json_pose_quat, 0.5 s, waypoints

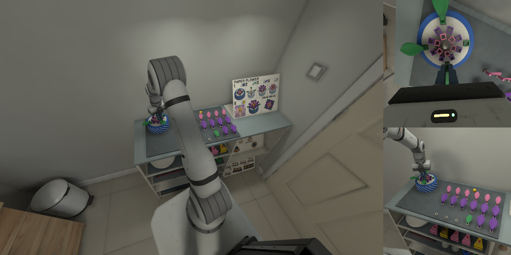R 654 -33 122, 2 0 -100, 17 -99 0, 7. Camera -8 109 724, 58 -35 -73, -51 -86 0
{"arm": {"position": [0.654, -0.033, 0.122], "rotation": [0.002, -0.996, -0.086, -0.010], "gripper": 0.007}}

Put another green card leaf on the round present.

{"arm": {"position": [0.655, -0.033, 0.112], "rotation": [0.001, -0.996, -0.086, -0.004], "gripper": 0.000}}
